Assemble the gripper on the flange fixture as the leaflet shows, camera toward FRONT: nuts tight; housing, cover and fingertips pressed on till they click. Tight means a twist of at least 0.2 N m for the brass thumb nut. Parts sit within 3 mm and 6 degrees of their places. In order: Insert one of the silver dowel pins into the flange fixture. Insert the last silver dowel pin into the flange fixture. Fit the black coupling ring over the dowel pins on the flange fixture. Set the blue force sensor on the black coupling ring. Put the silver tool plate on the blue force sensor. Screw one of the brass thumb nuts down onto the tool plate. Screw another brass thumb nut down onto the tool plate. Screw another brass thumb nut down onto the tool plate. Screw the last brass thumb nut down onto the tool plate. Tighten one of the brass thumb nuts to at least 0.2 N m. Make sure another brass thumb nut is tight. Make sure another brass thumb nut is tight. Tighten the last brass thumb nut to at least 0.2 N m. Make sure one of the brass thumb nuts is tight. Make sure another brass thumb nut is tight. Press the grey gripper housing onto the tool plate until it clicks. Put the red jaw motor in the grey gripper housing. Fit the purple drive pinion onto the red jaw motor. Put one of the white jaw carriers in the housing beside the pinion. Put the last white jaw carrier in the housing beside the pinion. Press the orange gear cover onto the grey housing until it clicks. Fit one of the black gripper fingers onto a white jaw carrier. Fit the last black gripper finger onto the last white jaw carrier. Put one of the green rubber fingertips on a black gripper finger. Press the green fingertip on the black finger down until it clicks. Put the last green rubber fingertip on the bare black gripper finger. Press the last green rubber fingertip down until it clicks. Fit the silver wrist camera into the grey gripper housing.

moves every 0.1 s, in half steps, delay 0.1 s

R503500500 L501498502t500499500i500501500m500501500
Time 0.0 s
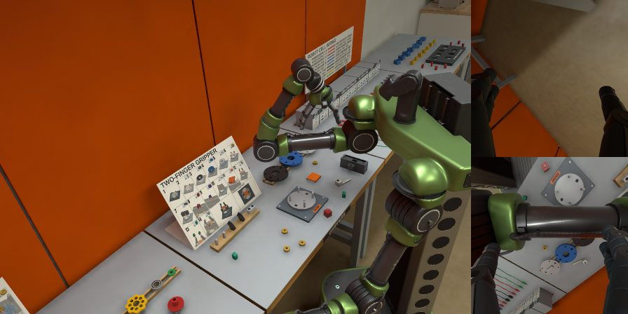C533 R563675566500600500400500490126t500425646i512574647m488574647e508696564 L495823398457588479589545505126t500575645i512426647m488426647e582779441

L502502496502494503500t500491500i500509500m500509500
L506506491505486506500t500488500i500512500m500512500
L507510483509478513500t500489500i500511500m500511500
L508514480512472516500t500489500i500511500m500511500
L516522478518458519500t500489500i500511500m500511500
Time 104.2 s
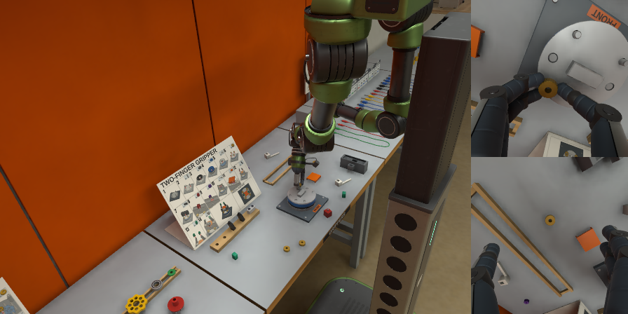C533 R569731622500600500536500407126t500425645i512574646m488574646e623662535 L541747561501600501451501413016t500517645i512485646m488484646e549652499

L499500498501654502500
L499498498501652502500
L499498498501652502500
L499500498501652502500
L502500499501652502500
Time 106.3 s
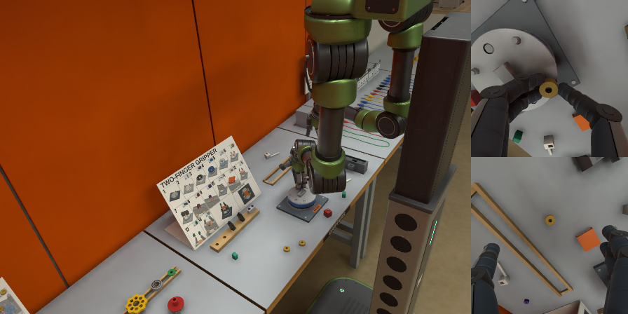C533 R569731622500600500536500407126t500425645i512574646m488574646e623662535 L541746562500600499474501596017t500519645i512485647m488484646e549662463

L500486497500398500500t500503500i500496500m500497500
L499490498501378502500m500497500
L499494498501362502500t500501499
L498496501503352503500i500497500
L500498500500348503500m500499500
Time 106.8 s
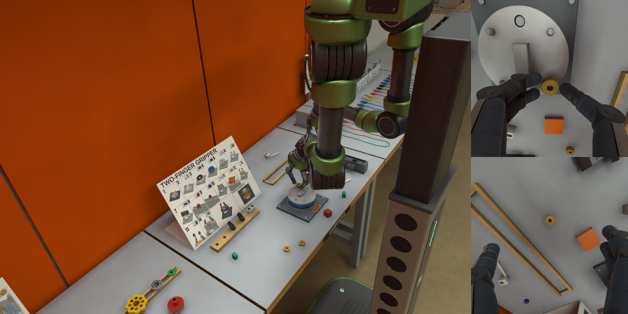C533 R569731622500600500536500407126t500425645i512574646m488574646e623662535 L541745561502600500416502553024t500522645i512481647m488480646e551661472

L499498498500348503500t500501500m500499500
L500498497498348501500t500501501m500499500
L502498496498348501500i500499500m500499500
L502498496497348500500
L503498495496348498500
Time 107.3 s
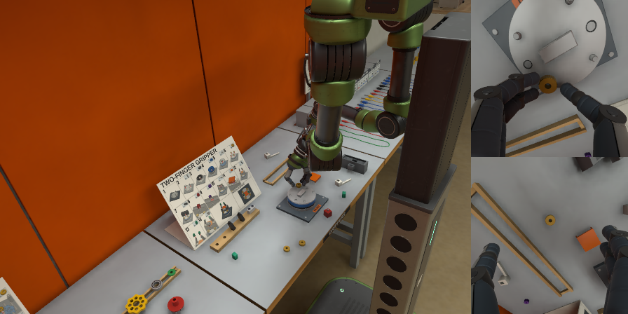C533 R569731622500600500536500407126t500425645i512574646m488574646e623662535 L541745562500600502411501454027t500523646i512479647m488479646e551656490

L502496493496348498500
L503496495496348498500
L503496495497348497500
L503498497497348497500
L502498496497348497500
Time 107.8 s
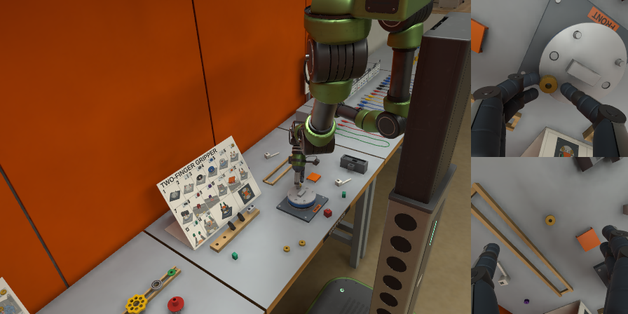C533 R569731622500600500536500407126t500425645i512574646m488574646e623662535 L541744561499600501495501400027t500523646i512478647m488479647e546651500

L503498497500348497500
L503498497500348497500
L503498497500348497500
L502498499500348497500
L502498499500348497500
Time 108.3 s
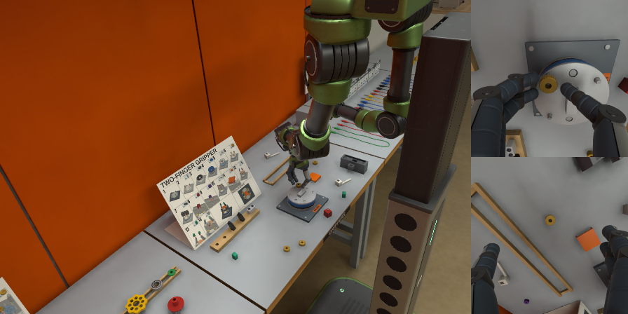C533 R569731622500600500536500407126t500425645i512574646m488574646e623662535 L541745562499600500583501445027t500523646i512478647m488479647e542655491

L502500499502348499500
L502502499502348499500
L500506500502348499500
L500512500504348499500
L500514500504366499500
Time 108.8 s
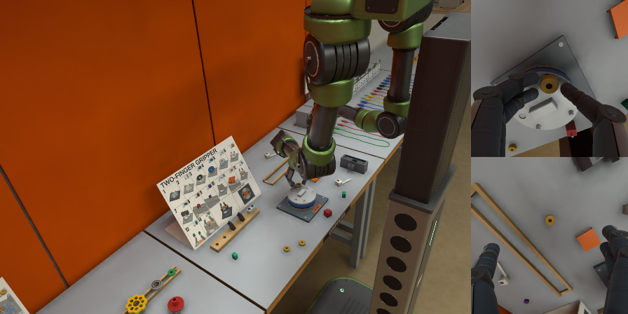C533 R569731622500600500536500407126t500425645i512574646m488574646e623662535 L541745562500600498590501544027t500523646i512478647m488479647e545661474

L501510502506408501500
L501502502
hold
hold
hold
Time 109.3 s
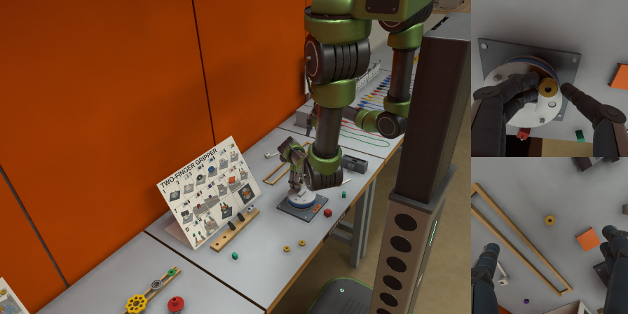C533 R569731622500600500536500407126t500425645i512574646m488574646e623662535 L541747562500600500557500582027t500523646i512478647m488479647e547662468

L500500497t500497500i500503500m500502500
L500500497500500500500t500495500i500505500m500505500
Lt500495500i500505500
Lt500495500i500505500m500505500
Lt500497500i500505500m500505500
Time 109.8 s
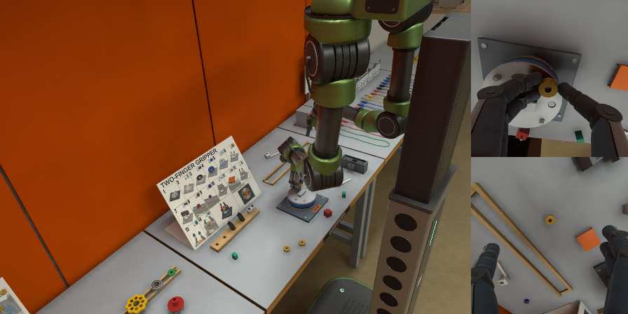C533 R569731622500600500536500407126t500425645i512574646m488574646e623662535 L541747562500600500557500582018t500518646i512483647m488483647e547662468

Li500501500m500501500
Lt500495498i500503499m500503499
Lt500492497i500506498m500505498
L500500497500502500500t500491496i500507497m500507497
L500500497500538500500
L500500497500582500500t500491497i500508498m500507498
L502498496500622500500i500507498
L502498496502642499500
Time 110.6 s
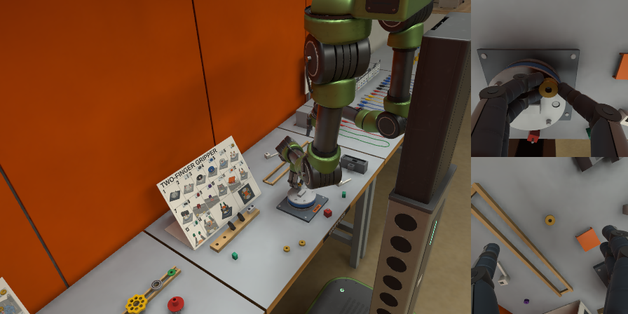C533 R569731622500600500536500407126t500425645i512574646m488574646e623662535 L541747562499600500581501559016t500517645i512484647m488485646e546661473

L502498496500652497500
L502498496499654498500
L502498496499654498500
L502498496499654498500
L500498497499654498500
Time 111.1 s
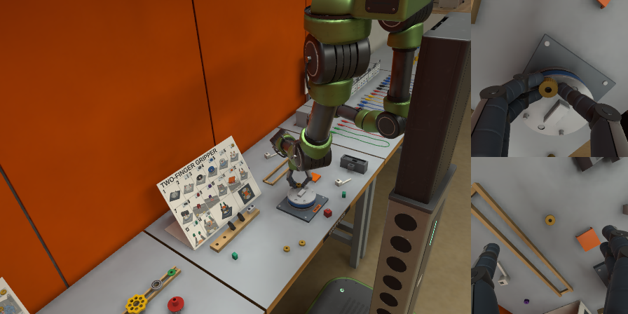C533 R569731622500600500536500407126t500425645i512574646m488574646e623662535 L541747562499600501592501461016t500517645i512484647m488485646e542656491

L500498497497654500500
L499498496497652500500
L499498496498652501500
L499498496498654501500
L500498497498654501500
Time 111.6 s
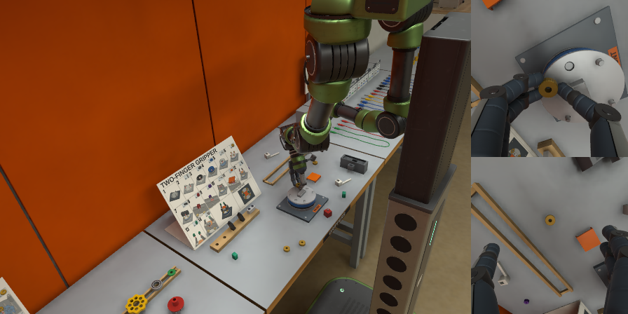C533 R569731622500600500536500407126t500425645i512574646m488574646e623662535 L541747561501600501513501401016t500517645i512484647m488485647e545650502

L500498497500654503500
L500498497500654503500
L500498497500654503500
L499498498500654503500
L499498498500654503500
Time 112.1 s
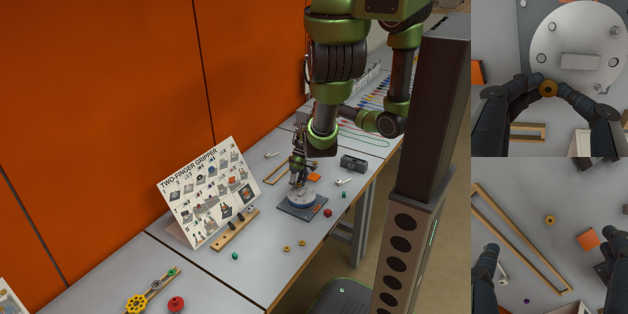C533 R569731622500600500536500407126t500425645i512574646m488574646e623662535 L541747562501600500421501439016t500517645i512484647m488485647e551655494

L500498497501656502500
L500498497501656502500
L500498497504656502500
L502498499504654502500
L500498497504652502500
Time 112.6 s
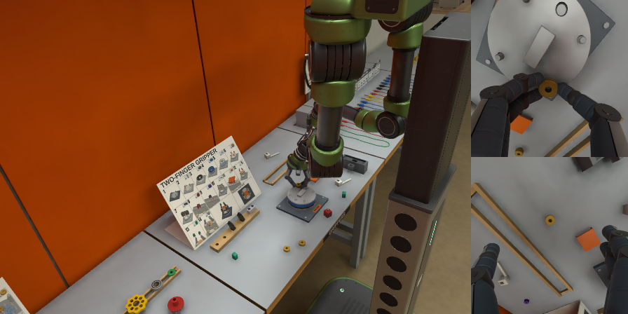C533 R569731622500600500536500407126t500425645i512574646m488574646e623662535 L541747562501600499408502539016t500517645i512484647m488485647e551661475

L502498499503642500500
L500498497503628500500
L500498497506612501500
L500498497506580501500
L500498497506546501500
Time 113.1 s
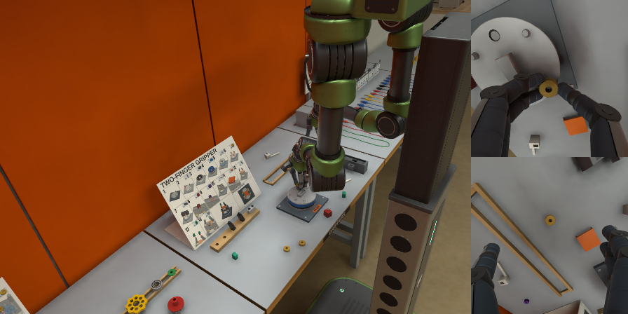C533 R569731622500600500536500407126t500425645i512574646m488574646e623662535 L541747562500600499469501595016t500518646i512485647m488485646e549662464

hold
hold
hold
hold
L499494498500496500500t500495498i500504499m500503499
L500488497500488500500t500499500i500501500m500501500
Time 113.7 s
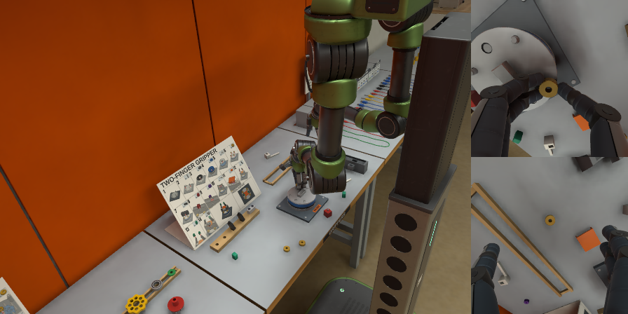C533 R569731622500600500536500407126t500425645i512574646m488574646e623662535 L541747562500600500477500597016t500518646i512485647m488485647e549662463

L500486497500460500500t500501500i500499500m500499500
L500484497500428500500t500502500i500497500m500497500
L499484498500400500500t500503500i500496500m500496500
L499490498501376502500t500503500i500495500m500496500
L499494498501362502500
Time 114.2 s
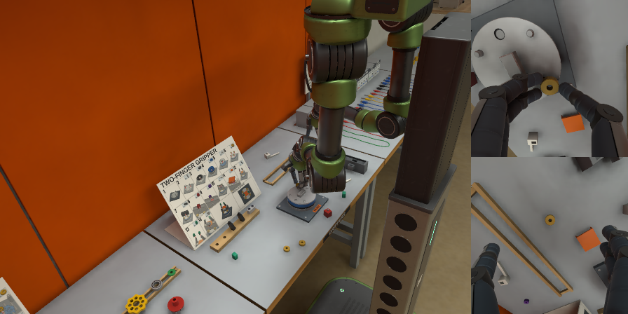C533 R569731622500600500536500407126t500425645i512574646m488574646e623662535 L541745561501600499441502581023t500521646i512482647m488482647e550662466

L500496500500352503500m500497500
L500496500500350503500
L499496498500348503500
L500498497500348503500
L502498496498348501500
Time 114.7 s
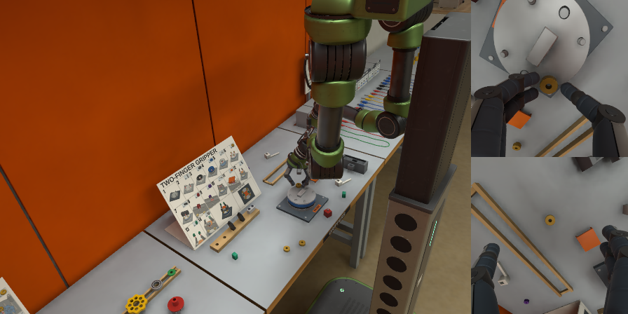C533 R569731622500600500536500407126t500425645i512574646m488574646e623662535 L541745562501600501400501494027t500523646i512479647m488478647e552659483

L502498496497348500500
L502498496496348498500
L502496496496348498500
L503496495496348498500
L503496495497348497500
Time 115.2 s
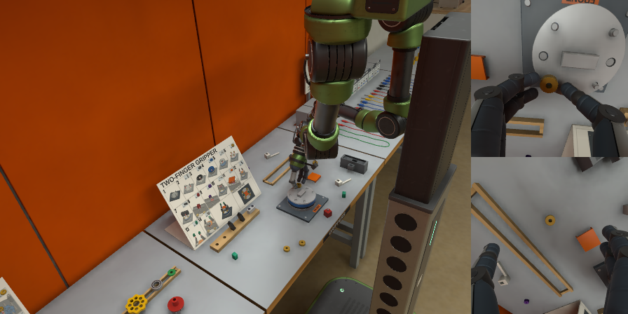C533 R569731622500600500536500407126t500425645i512574646m488574646e623662535 L541745562500600502455501411028t500523646i512479647m488478647e549652499

L503498495497348497500
L502498496499348498500
L503498497499348498500
L503498497500348497500
L503498497500348497500
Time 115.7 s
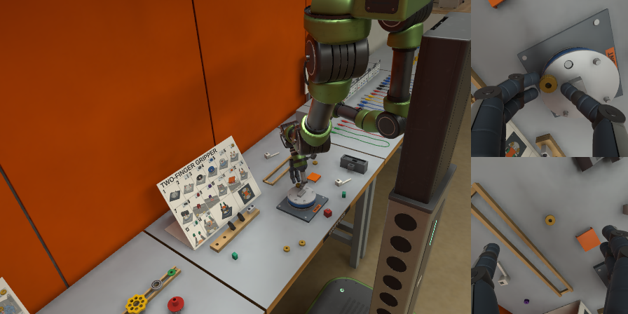C533 R569731622500600500536500407126t500425645i512574646m488574646e623662535 L541744562499600500554501416028t500523646i512479647m488478647e543653497

L502498499500348497500
L502498499500348497500
L500500500503348497500
L500502500503348497500
L500506500502348499500
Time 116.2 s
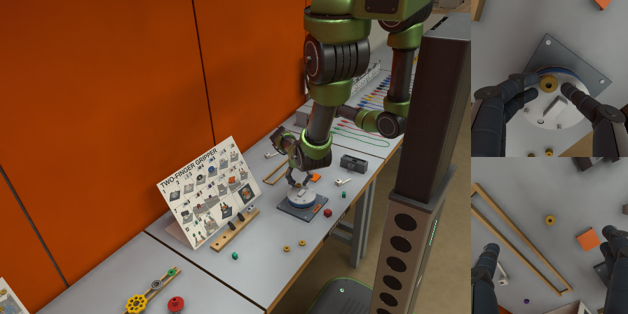C533 R569731622500600500536500407126t500425645i512574646m488574646e623662535 L541745562499600499600501504028t500523646i512479647m488478647e543659481

L500512500502348499500
L500514500503366500500
L500510500506408501500
L501504502506452501500
hold
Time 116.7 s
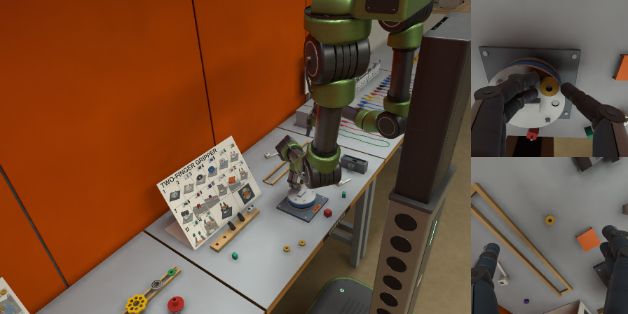C533 R569731622500600500536500407126t500425645i512574646m488574646e623662535 L541747562501600499560500580028t500523646i512479647m488478647e547662468

hold
hold
L500498497t500496500i500503500m500504500
Lt500493500i500506500m500506500
hold
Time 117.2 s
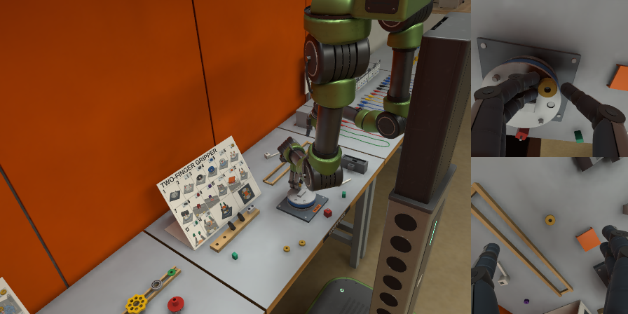C533 R569731622500600500536500407126t500425645i512574646m488574646e623662535 L541747562501600500557500582025t500522646i512480647m488480647e547662468

Lt500493499i500506499m500506499
Lt500497499i500502499m500502499
Lt500494497i500504498m500504498
Lt500491497i500506498m500506498
Lt500490496i500507498m500508498
L500498497500502500500m500507498
L500498497500538500500
L500500497500582500500
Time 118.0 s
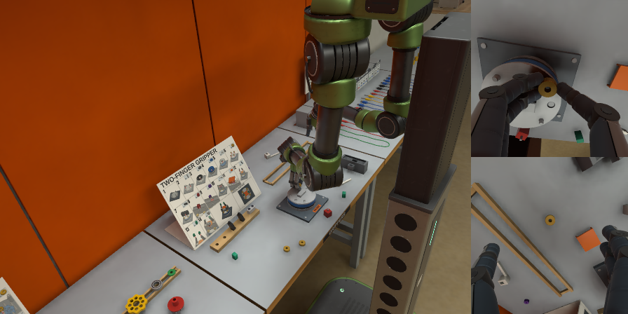C533 R569731622500600500536500407126t500425645i512574646m488574646e623662535 L541747562500600500557500582016t500517646i512484647m488484647e547662468

L502500496500622500500
L502498496500642500500
L502498496500652500500
L502498496499654498500
L502498496499654498500
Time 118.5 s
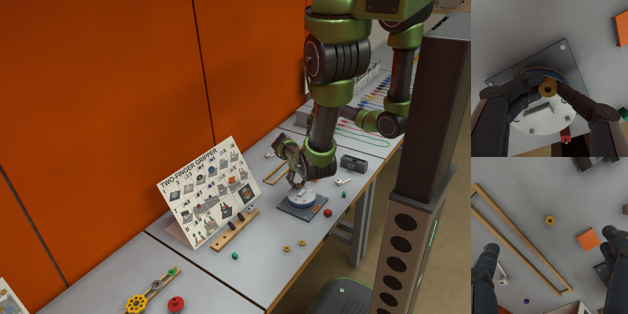C533 R569731622500600500536500407126t500425645i512574646m488574646e623662535 L541747562499600501599501512015t500517645i512484647m488484647e543658483

L501498494499654498500
L499498496499654498500
L499498496497654500500
L499498496497652500500
L499498496497652500500
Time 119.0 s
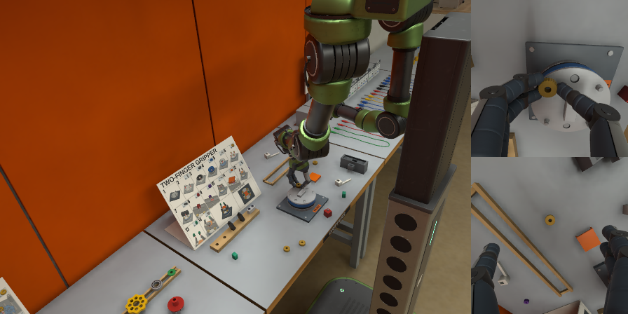C533 R569731622500600500536500407126t500425645i512574646m488574646e623662535 L541747561500600501560501420015t500517645i512484647m488484647e543652500

L499498496498654501500
L499498496498654501500
L500498497500654503500
L499498498500654503500
L499498498500654503500
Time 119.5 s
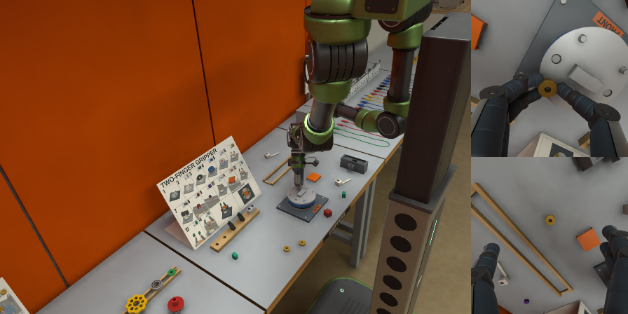C533 R569731622500600500536500407126t500425645i512574646m488574646e623662535 L541747561501600501462501408015t500516645i512484647m488484647e549652499

L499498498500654503500
L499498498500654503500
L499498498501656502500
L499498498501656502500
L500498497504656502500
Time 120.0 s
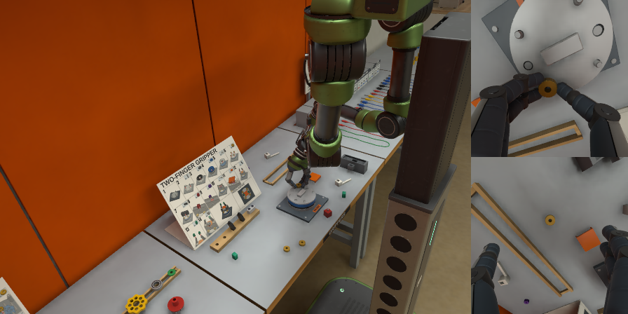C533 R569731622500600500536500407126t500425645i512574646m488574646e623662535 L540747562502600499401502487015t500516645i512484647m488484647e552659482

L502498499504654502500
L502498499504654502500
L502498499504642502500t500493498
L502498499504628502500i500504499
L503498500506612501500i500503499m500504499
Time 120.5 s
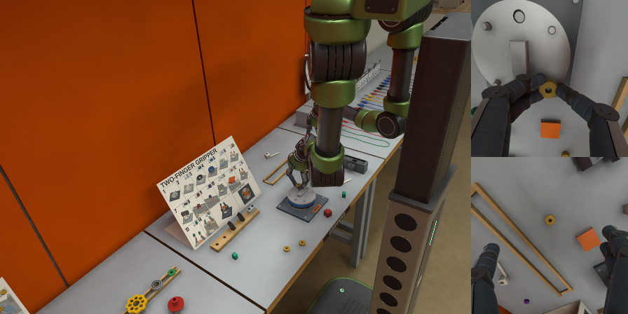C533 R569731622500600500536500407126t500425645i512574646m488574646e623662535 L540747562501600498438502578010t500515645i512489645m488487646e550662466

L503498500506580501500t500492497m500503499
L501498502504546499500m500503499
L502498499
Li500505498
hold
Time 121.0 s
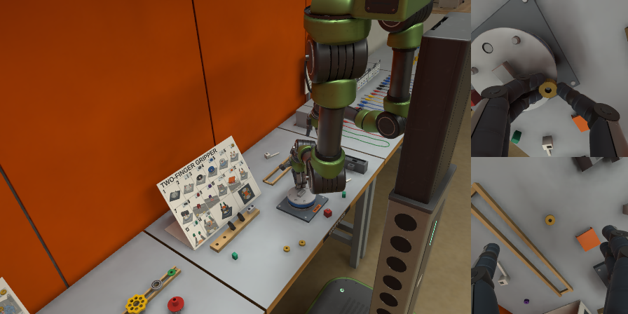C533 R569731622500600500536500407126t500425645i512574646m488574646e623662535 L541747562500600500476500597014t500516646i512486646m488485646e549662464

hold
R500524497t500509500i500491500m500492500 Lt500495498i500503499m500503499
R500550497t500513500i500487500m500488500 L500496497t500499500i500501500m500501500
R500588497t500512500i500487500m500488500 L500482497t500501500i500499500m500499500
R500610500t500512500i500488500m500489500 L501466494t500502500i500497500m500498500
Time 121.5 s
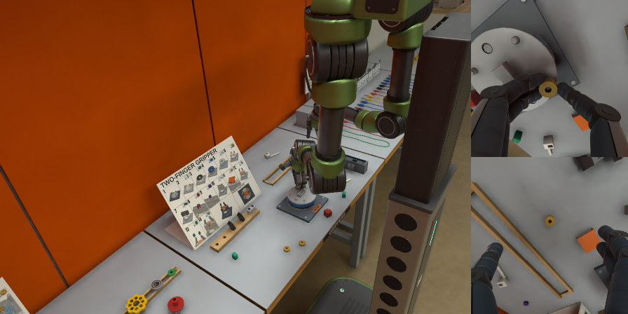C533 R569736622500600499536499407113t500434646i512564647m488565647e623663536 L541747562500600500476500597017t500518646i512485646m488484647e549662463

R502606499t500512500i500488500m500489500 L498452481500488500500t500503500i500496500m500497500
R500584497501500502500t500512500i500487500m500489500 L491448461500470500500t500504500i500494500m500496500
R500550497t500512500i500488500m500489500 L483448424500440500500m500496500
Rt500512500i500488500m500489500 L475446392500412500500
Rt500512500i500488500m500488500 L468446364500388500500
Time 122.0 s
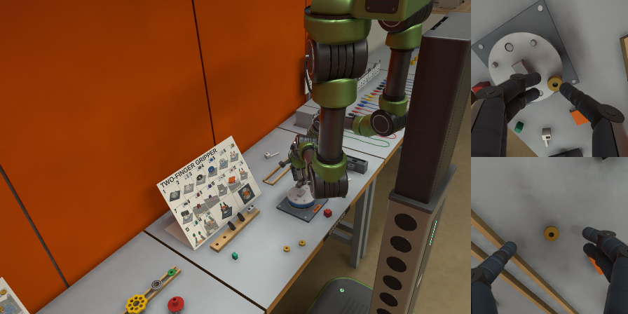C533 R569753622500600500536499407079t500451646i512546646m488549647e620663540 L539738555501600500458501591026t500523646i512480646m488479647e550663453

Rt500512500i500488500m500488500 L464446347500372503500t500500499
Rt500512500i500488500m500488500 L459448338500364503500
Rt500512500i500489500m500488500 L459450335500362503500
Rt500505500i500495500m500494500 L457452335498360501500
Rt500505500i500496500m500495500 L458454333497360503500
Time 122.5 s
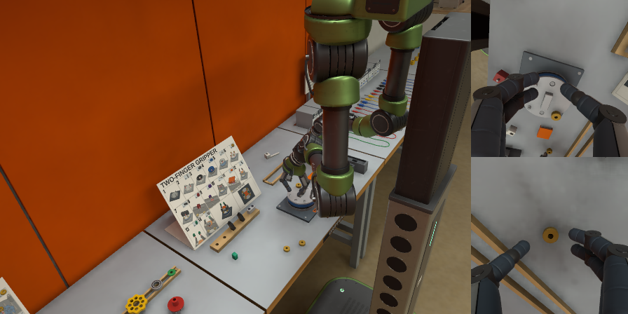C533 R568754622500600500536500407045t500469646i512530647m488532647e620663540 L532728525501600501404501527027t500523645i512479646m488478647e550660432

Rt500503499m500497499 L461458336496364501500
Rt500510497i500492498m500492498 L464462344496372501500
Rt500503499i500498499m500497499 L469468363496388501500
Rt500499501i500500501m500499501 L474472385496406501500
Ri500503501 L482480414497428500500
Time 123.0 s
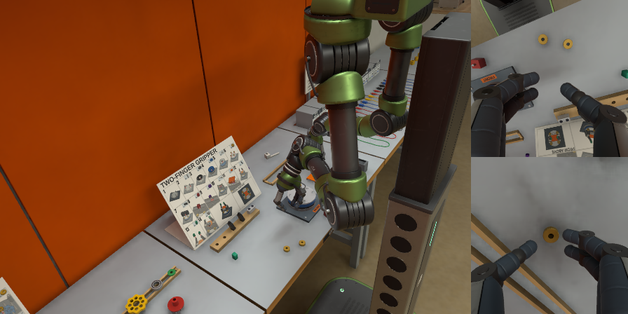C533 R568754622500600500536500407032t500476644i512524645m488526646e620663540 L524720495500600501417501444027t500523645i512479646m488478647e559655420

Rt500497501m500501501 L489486439497448500500
L494492464
L498496481498486501500
hold
L500500497
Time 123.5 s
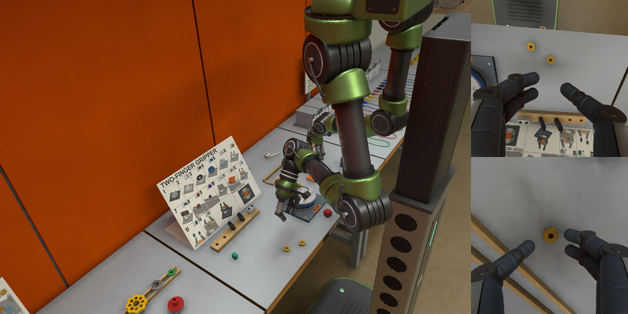C533 R568754622500600500536500407038t500472645i512527646m488527647e620663540 L522717485500600500437500422027t500523645i512479646m488478647e564654418

hold
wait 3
L501500502
hold
hold
hold
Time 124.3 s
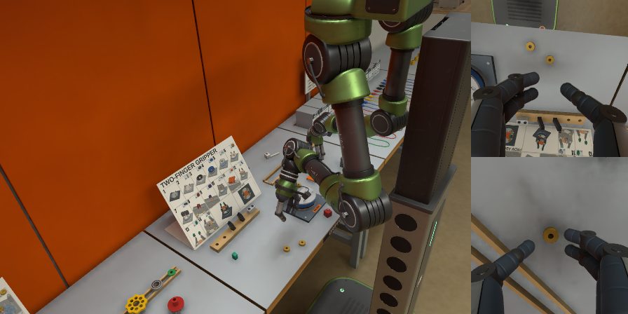C533 R568754622500600500536500407038t500472645i512527646m488527647e620663540 L522717485500600500437500422027t500523645i512479646m488478647e564654419

R502516499
R502530499
R502542499
R500540500
R502530499
hold
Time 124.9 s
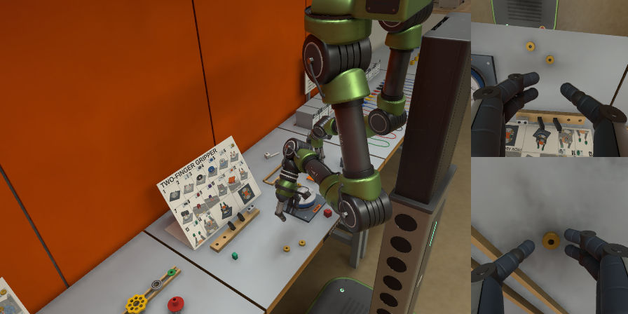C533 R568760622500600500536500407038t500472645i512527646m488527647e618663543 L522717485500600500437500422027t500523645i512479646m488478647e564654419

hold
hold
hold
Rt500505500i500495500m500495500
hold
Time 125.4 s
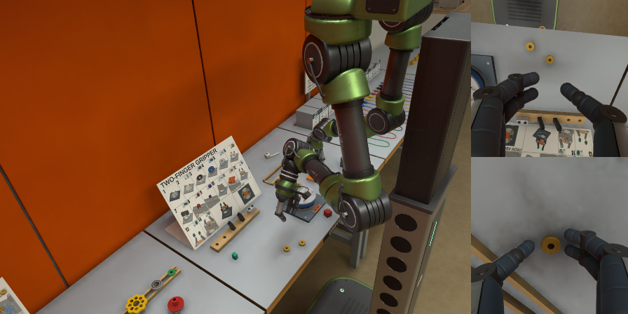C533 R568761622500600500536500407037t500473645i512526646m488527647e617663543 L522718485500600500437500422027t500523645i512479646m488478647e564654419

Rt500505500m500495500
Rt500505500i500495500m500495500
Rt500505500i500495500m500495500
Rt500505500i500495500m500495500
Rt500505500i500495500m500495500
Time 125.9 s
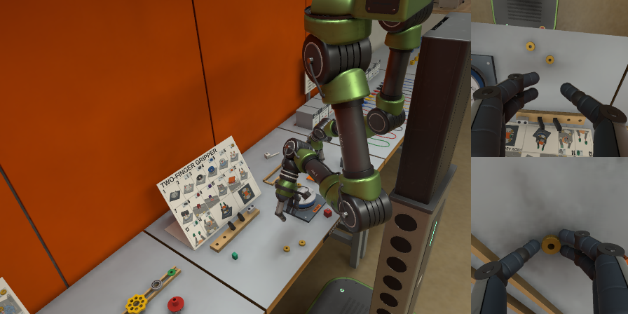C533 R569761622500600500536500407022t500481645i512519646m488519647e617663543 L522718485500600500437500422027t500523645i512479646m488478647e564654419

Rt500505500i500495500m500495500
Rt500500501i500498500m500495500
Rt500502499m500498499
Rt500505497i500496498m500496498
Rt500506497m500497498
Rt500507498i500495499m500496499
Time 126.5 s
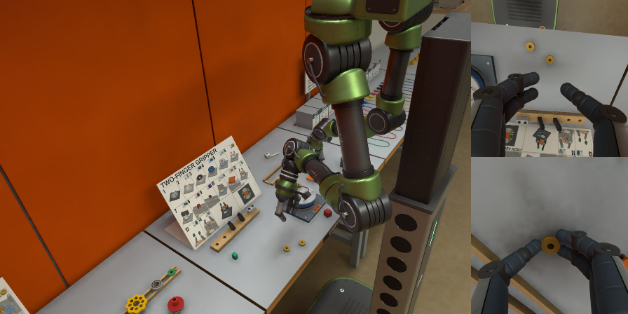C533 R569761622500600500536500407017t500482645i512516647m488517646e618663543 L522718485500600500437500422027t500523645i512479646m488478647e564654419

R500496500
R499488498
R491474482500494500500i500495498m500495498
R480458459500486500500
R461444423500472500500
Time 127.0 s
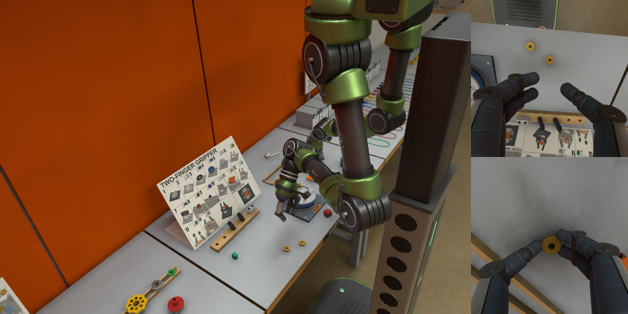C533 R568759621500600500538500407016t500483645i512517647m488517647e619663541 L522718485500600500437500422027t500523645i512479646m488478647e564654419

R446438392500462500500
R434438371500454500500
R427442358500450500500
R425446353498446501500
R424450351498446501500
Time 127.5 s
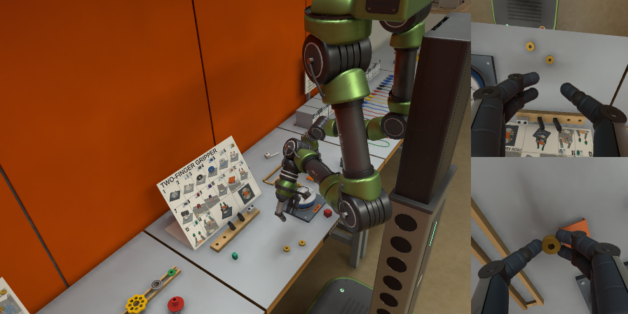C533 R556747599501600501561500421016t500483645i512516646m488517646e630662533 L522717485500600500437500422027t500523645i512479646m488478647e564654419

R422456349498444501500
R422462349498446501500
R421468348497446503500
R422474349496446501500
R427486361496450501500
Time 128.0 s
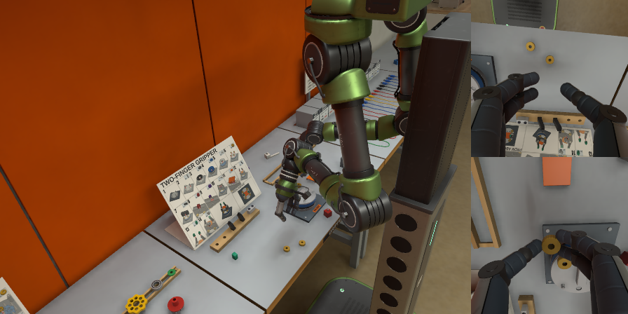C533 R541739569500600502586501449016t500483645i512516646m488517646e636661537 L522717485500600500437500422027t500523645i512479646m488478647e564654419

R436500379497456500500
R454516411497468500500
R471526441498478501500
R485522469
hold
